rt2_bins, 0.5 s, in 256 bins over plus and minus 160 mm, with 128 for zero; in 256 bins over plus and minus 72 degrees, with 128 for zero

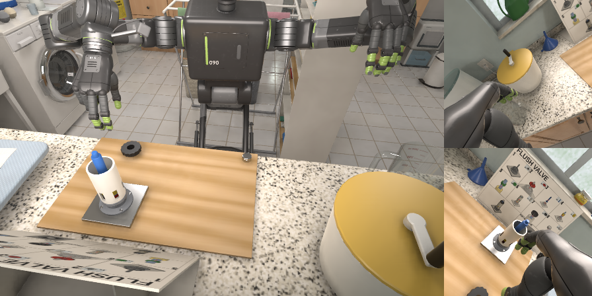R 513 -265 187, 0 -1 -100, 100 0 0, 70, tips 15 4 125, 23 89 126, 6 89 126, -10 40 66, -21 39 59. L 430 319 306, 0 0 -100, -100 0 0, 96, tips 15 12 123, 21 -106 124, 4 -106 125, -13 -107 122, -28 -104 102. Camera 1012 11 555, -73 -1 -68, -3 100 1

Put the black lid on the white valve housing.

0 93 125 53 129 128 140 69 128 128 128 128 128 128 128 128 128 128 128 128 128 128 128 128 128 128 128 128 128 0 128 128 128 128 128 128 128 128 128 128 128 128 128 128 128
